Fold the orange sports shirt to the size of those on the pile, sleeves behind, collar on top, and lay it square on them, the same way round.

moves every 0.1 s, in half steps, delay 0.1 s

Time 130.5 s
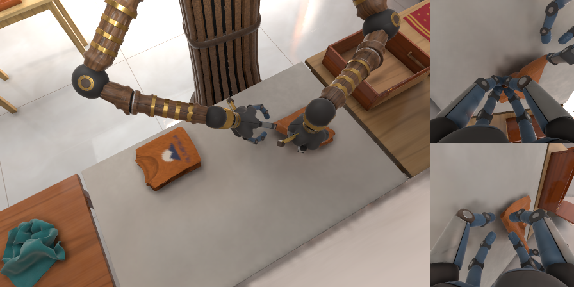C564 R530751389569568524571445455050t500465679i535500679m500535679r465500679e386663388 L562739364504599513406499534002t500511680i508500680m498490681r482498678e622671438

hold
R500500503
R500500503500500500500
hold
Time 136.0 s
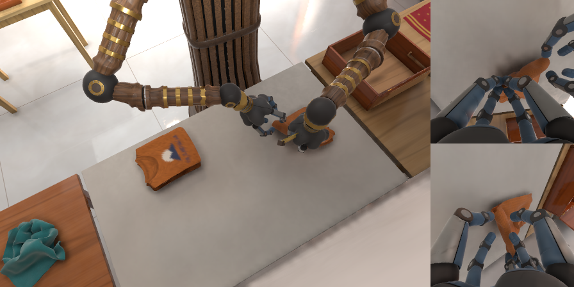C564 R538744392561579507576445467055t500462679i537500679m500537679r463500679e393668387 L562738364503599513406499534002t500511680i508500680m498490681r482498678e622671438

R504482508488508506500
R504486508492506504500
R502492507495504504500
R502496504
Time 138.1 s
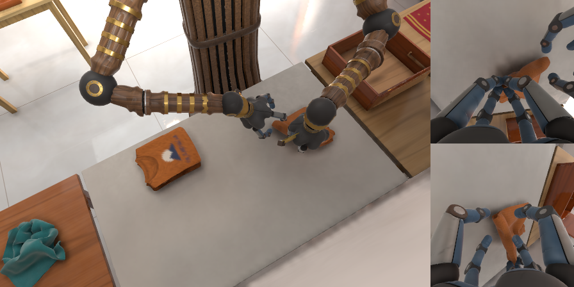C564 R535745394556579527582453468079t500450679i549500679m500549679r450500679e396659378 L562738364503599513406499534002t500511680i508500680m498490681r482498678e622671438

R501512506507496500500e514500491
R504514508504498501500e516504492
R508518509
R512518511
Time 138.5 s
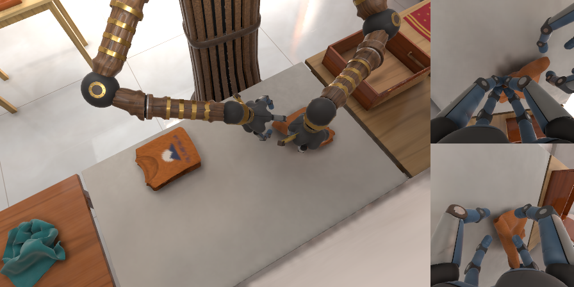C564 R535748395555577534583454468079t500450679i549500679m500549679r450500679e399659376 L562738364503599513406499534002t500511680i508500680m498490681r482498678e622671438

R513518512
R514518511
R516516509
R517516510
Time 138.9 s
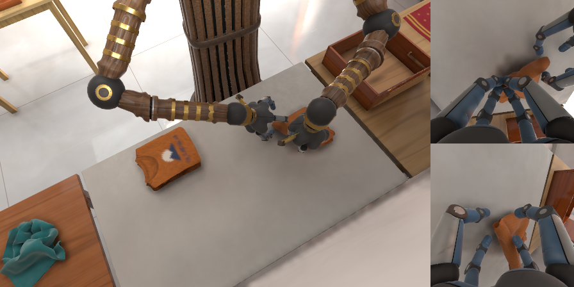C564 R538753397555577534583455468079t500450679i549500679m500549679r450500679e402662377 L562738364503599513406499534002t500511680i508500680m498490681r482498678e622671438

R516514509
R511512508
R510508507
R508506506
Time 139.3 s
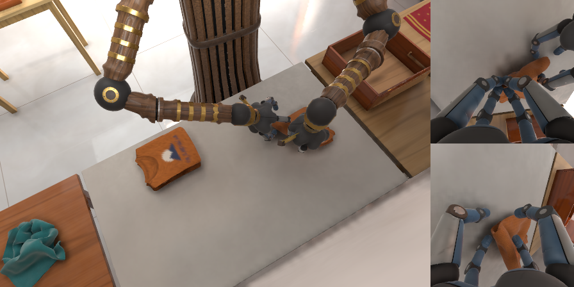C564 R541756398555577534583455468079t500450679i549500679m500549679r450500679e405665377 L562738364503599513406499534002t500511680i508500680m498490681r482498678e622671438

R505502504
R502500504
hold
hold
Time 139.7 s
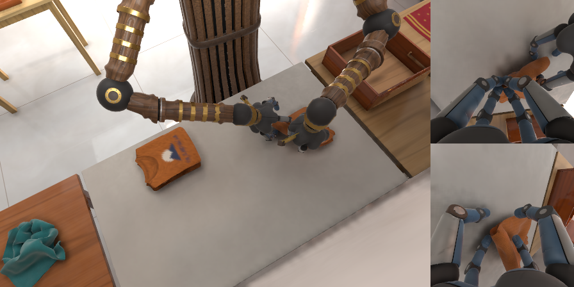C564 R542757399555577534583455468079t500450679i549500679m500549679r450500679e406666377 L562738364503599513406499534002t500511680i508500680m498490681r482498678e622671438

hold
R501500498t500506500i494500500m500495500r506500500
hold
R503498500t500506500m500495500
R504498498t500506500i494500500m500495500r506500500
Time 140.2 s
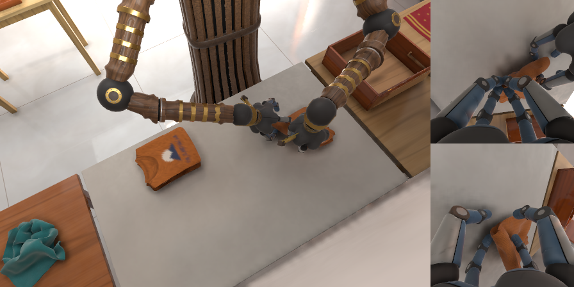C564 R543757399555577534583455468070t500456679i545500679m500545679r455500679e407666377 L562738364503599513406499534002t500511680i508500680m498490681r482498678e622671438

R504500498t500506500i494500500m500495500r506500500
R504500498t500506500i494500500m500495500
Rt500506500i494500500m500495500r506500500
R501498498t500506500i494500500m500495500r506500500
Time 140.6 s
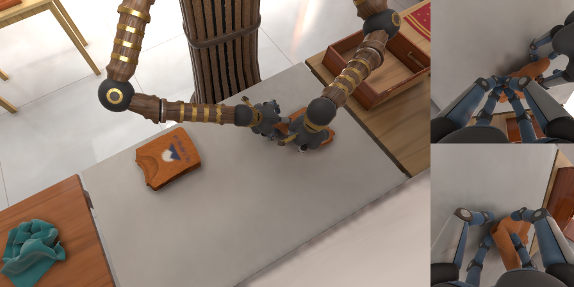C564 R544757398555577534583455468058t500463679i538500679m500540679r461500679e407667377 L562738364503599513406499534002t500511680i508500680m498490681r482498678e622671438

R502500497t500506500i494500500m500495500r506500500
R504500498t500506500i494500500m500494500r506500500
Rt500506500i494500500m500494500r506500500
R503498500t500506500i494500500m500494500r506500500
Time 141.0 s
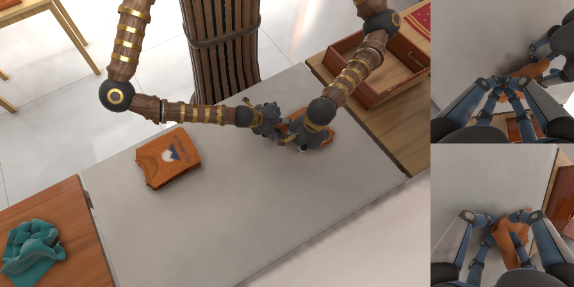C564 R544757397555577534583455468044t500470679i532500679m500534679r467500679e408667377 L562738364503599513406499534002t500511680i508500680m498490681r482498678e622671438

R504500498t500506500i494500500m500494500r506500500
R504500498t500506500i494500500m500494500r506500500
Rt500506500i494500500m500494500r506500500
R501498498t500506499i494500499m500494499r506500499
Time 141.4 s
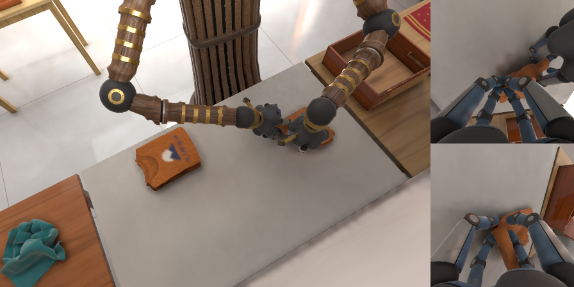C564 R545758396555577534583455468030t500477679i525500680m500527679r474500680e409667376 L562738364503599513406499534002t500511680i508500680m498490681r482498678e622671438

R502500497t500506499i493500499m500494499r507500499
R504500498t500506500i494500500m500494500r506500500
R504498498i495500500r505500500
R503498500t500505500i495500500m500495500r506500500
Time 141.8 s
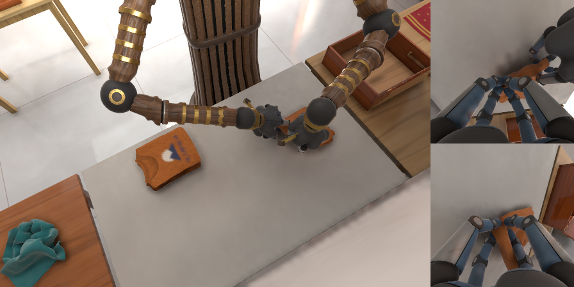C564 R545758395555577534583455468017t500485679i518500679m500521679r480500680e409667376 L562738364503599513406499534002t500511680i508500680m498490681r482498678e622671438

R503500500t500506499i494500499m500493499r507500499
R504500498t500506500i494500500m500493499r507500499
Rt500506500i494500500m500492499r508500499
R503498500t500502499i493500499m499496498r504500498
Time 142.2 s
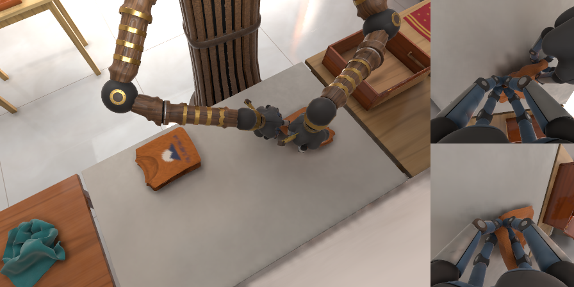C564 R546758394555577534583455468011t500488681i514500680m501519681r483500681e410667376 L562738364503599513406499534002t500511680i508500680m498490681r482498678e622671438

R501498498i490499500
R502500497i490499500
R504500498t500514493i484499489m499482491r519501490
R503500500t500522488i473500478m499470483r531501482
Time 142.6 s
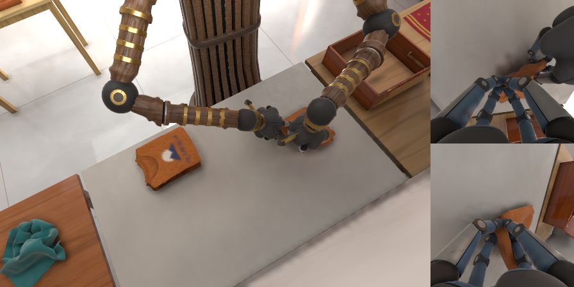C564 R547758394555577534583455468011t500487680i510500683m501518680r482499681e410667376 L562738364503599513406499534002t500511680i508500680m498490681r482498678e622671438

Rt500528483i466500470m499463475r540500473
Rt500526483i468499473
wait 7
R500496503
R500494503499500502500e507490490 L500496503
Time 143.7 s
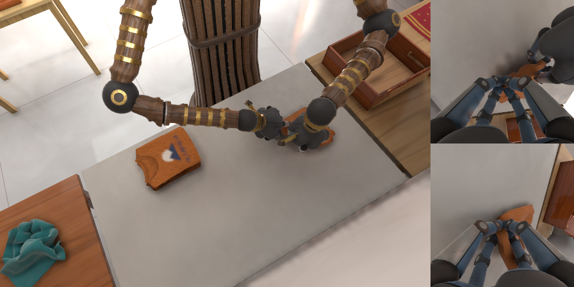C564 R547758393555577534583455468003t500491679i508501679m504514679r484502681e411667376 L562738364503599513406499534002t500511680i508500680m498490681r482498678e622671438

R501490506495500504500
R501486508494502505500 L503496502
R499482512494504508500 L502496504499500502500
R499478512493504510500 L502494504
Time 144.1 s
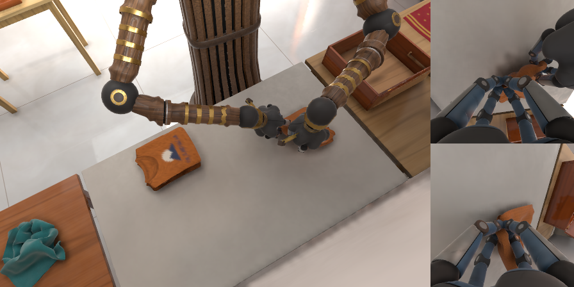C564 R547756394553579531584456469003t500491679i508501679m504514679r484502681e412664374 L562738364503599513406499534002t500511680i508500680m498490681r482498678e622671438

R499476512491504508500 L502494504499500502500
R499474512490504510500 L503494502499500502500
R500472513490504510500e519484484 L503494502498500503500
R503470512489504512500 L503494502
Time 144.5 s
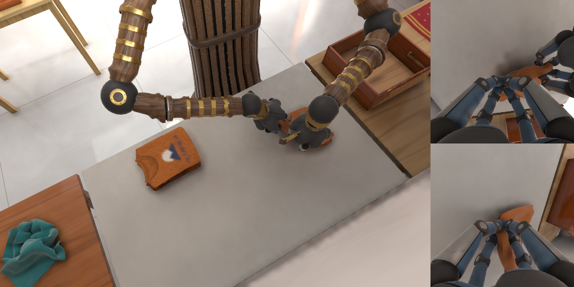C564 R546751396548584524586460469003t500491679i508501679m504514679r484502681e413662372 L563737364502599512406498534002t500511680i508500680m498490681r482498678e623671440

R503470512488506513500 L502494504500500503500
R503472510488506513500 L504492505500500503500
R503472510488506516500 L505492504498500503500
R504470508487506518500 L503492502
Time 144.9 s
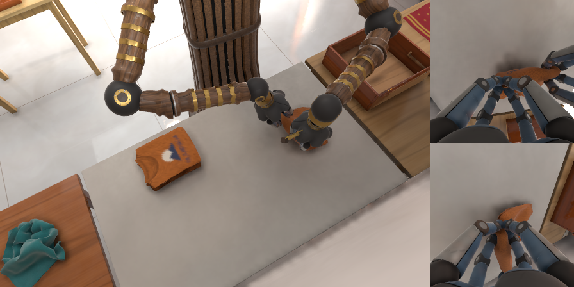C564 R546745398541590515588465468003t500491679i508501679m504514679r484502681e418659368 L563736364500599512406496534002t500511680i508500680m498490681r482498678e624672441

R506472509487504518500 L502494504499500502500
R506474509488504519500 L502494504499500502500
R506476509490504517500 L503494502499500502500
R507476508490504517500 L503492502500500503500
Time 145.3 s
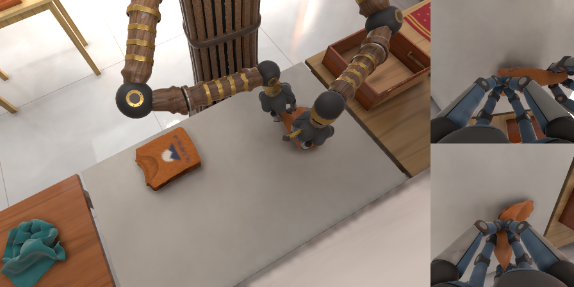C564 R547740399529596505591475468003t500491679i508501679m503514679r484502681e429656364 L564735365498599510406495534002t500511680i508500680m498490681r482498678e625672442

R505480506491504516500 L502494504500500503500
R505482506492504514500 L502496504499500502500
R504486505492502511500e546482489 L500496503
R505488504494502508500e537482490 L500496503499500502500
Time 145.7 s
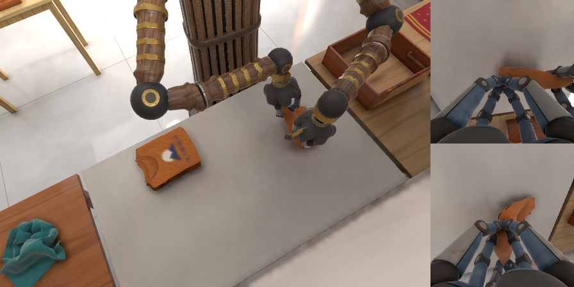C564 R548735399517598498592483466003t500491679i508501679m503514679r484502681e441653361 L564734365496599510406493534002t500511680i508500680m498490681r482498678e626672443

R503490502495502506500e526490495 L499496502
R500494503
R498498503499500502500 L499498502
R498498503499500502500
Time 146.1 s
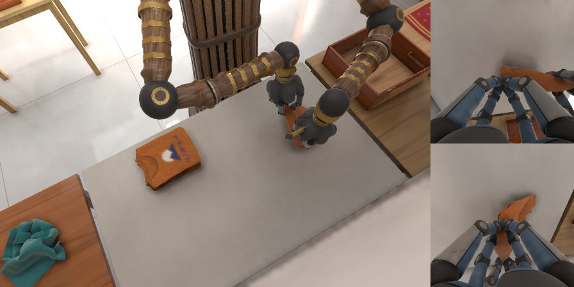C564 R549733399513599494593486466003t500491679i508501679m503514679r484502681e446650359 L565733365496599510406492534002t500511680i508500680m498490680r482498678e626672444

hold
hold
R499500502
hold
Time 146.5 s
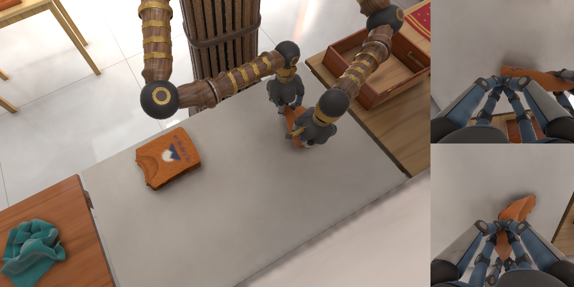C564 R548733400512599494593487466003t500491679i508501679m503514679r484502681e447650359 L565733365496599510406492534002t500511680i508500680m498490680r482498678e626672444

R499494502 L499492502e502490497
R499482502e498484499 L499482502e502480497
R499472502e498472499 L499472502e500472497
R499462502e498464499 L498462503e497464498
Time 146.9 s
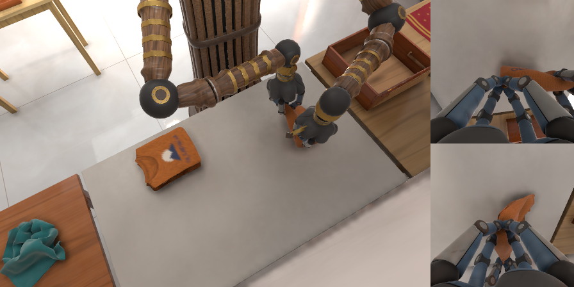C564 R548731399512599494593487466003t500491679i508501679m503514679r484502681e447649359 L565731365496599510406493534002t500511680i508500680m498490680r482498678e627670444

R499454502e498458499 L498454503e500458497
R499448502e498456499 L499448502e501456496
R499454502e498458499 L499454502e498458496
R499456502e498458499 L499458502e498458496
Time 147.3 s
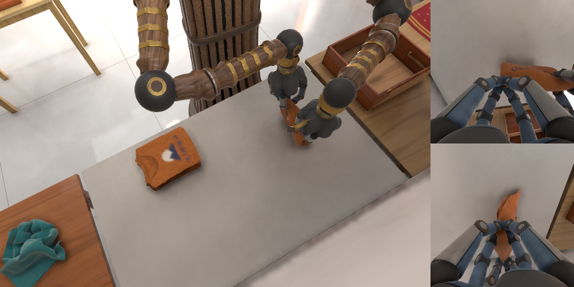C564 R548721400512599494593486466003t500491679i508501679m503514679r484502681e447640359 L565721365496599510406493534002t500511680i508500680m498490680r482498678e627662443

R499458502e498460499 L499458502e498458496
R499460502e500460500 L499460502e498460499
R499460502e500460500 L499460502e498460499
R499458502e498460499 L500458503e500458497
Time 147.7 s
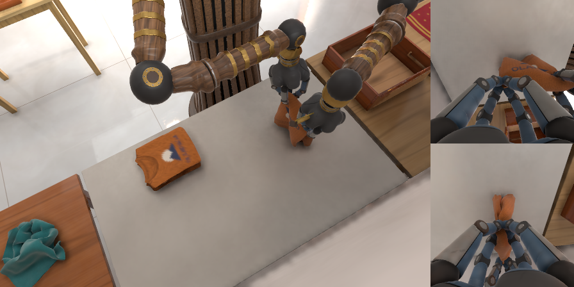C564 R548712399512599494593487466003t500491679i508501679m503514679r484502681e447631359 L564712365496599510406492534002t500511680i508500680m498490680r482498678e627653443

R499460502e498460499 L500458503e500460497
R499462502e500462500 L499462502e497462498
R499460502e499462502 L499462502e497460498
R499458502e499460502 L499458502e498458496
